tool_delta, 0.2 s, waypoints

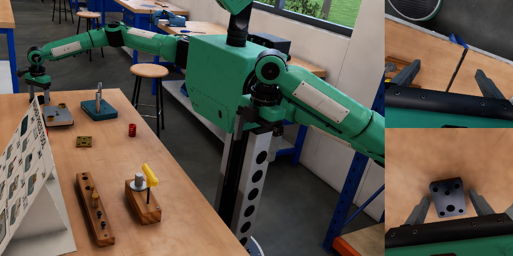R -647 697 1598, 0 100 0, -91 0 42, 80. L 205 420 809, 0 100 0, 58 0 -81, 110. Base. Camera 1592, 5 43 90, 99 -11 0

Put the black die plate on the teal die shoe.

R500500500500500500462 L500500500 B500500500
